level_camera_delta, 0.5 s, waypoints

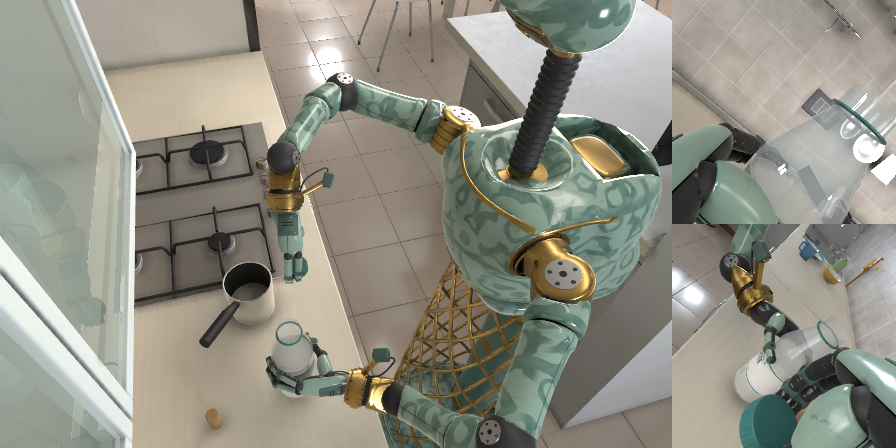R -74 713 529, -1 100 0, 4 0 -100, 37, tips 13 13 105, 17 63 105, 3 62 105. L -78 771 391, -61 0 79, 79 0 61, 62, tips 13 -2 104, 17 -77 105, 3 -77 105. Camera 910, 0 75 66, 100 0 0

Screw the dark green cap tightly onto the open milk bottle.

R552442519500427499486t501515497i500491498m500496499 L533499553500511500485t504470497i501519500m501511499
